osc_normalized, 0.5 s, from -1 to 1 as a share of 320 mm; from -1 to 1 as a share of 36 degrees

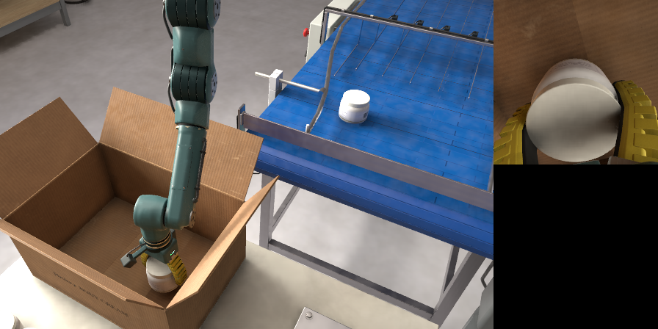R 194 5 65, 0 0 -100, -1 -100 0, 80. Base. Camera 628 491 1010, -64 -36 -68, -50 87 0

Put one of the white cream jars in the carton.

[0.002, 0.000, -0.012, 0.000, 0.000, 0.000, -0.53, 0.000, 0.000, 0.000]
